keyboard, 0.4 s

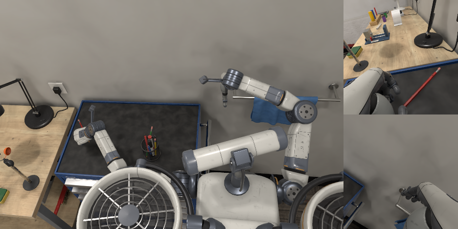R 142 930 796, 0 100 0, 11 0 99, 96, tips 15 -12 123, 21 106 124, 4 106 125, -13 107 122, -28 104 102. L -539 1195 794, -5 92 40, 99 0 13, 13, tips 17 -27 106, 17 -67 108, 6 -44 74, -10 -40 66, -21 -40 60. Camera 1239, -7 80 60, 100 9 0

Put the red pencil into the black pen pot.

L> a9 f4 s2 k8 q4 l1 x1
